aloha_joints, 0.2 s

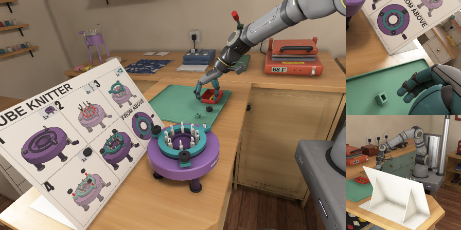R joints 8 17 -35 107 55 45 -82, 461 -214 86, 0 0 -100, 99 11 0, 38, tips 12 14 105, 18 65 105, 3 65 105. Torso joints 539. Base. Camera 419 448 425, 23 -82 -52, -97 -20 -11
[0.144, 0.297, -0.604, 1.864, 0.957, 0.782, -1.426, 0.47, 0.012, 0.014, 0.105, 0.018, 0.065, 0.105, 0.003, 0.065, 0.105, 0.539, 0.000, 0.000, 0.000]

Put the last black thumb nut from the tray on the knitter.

[0.240, 0.410, -0.571, 1.847, 1.102, 0.757, -1.565, 0.48, 0.012, 0.014, 0.105, 0.018, 0.065, 0.106, 0.003, 0.065, 0.105, 0.539, 0.000, 0.000, 0.000]
